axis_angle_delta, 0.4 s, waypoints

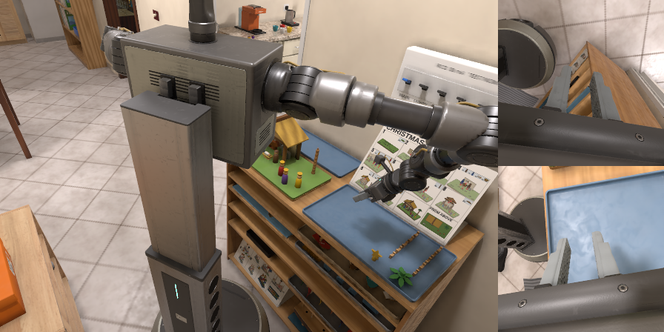R 292 -452 154, 21 56 -80, 93 -37 -2, 29. L 421 380 134, 1 0 -100, 100 -4 1, 25. Base. Camera -609 -432 862, 73 33 -59, 43 -90 4

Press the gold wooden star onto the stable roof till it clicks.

right position: -11.5 -10.2 -5.8; rotation: -0.76 0.22 -0.61 8.5
left position: 0.0 0.0 0.0
base: 0.0 0.0 0.0
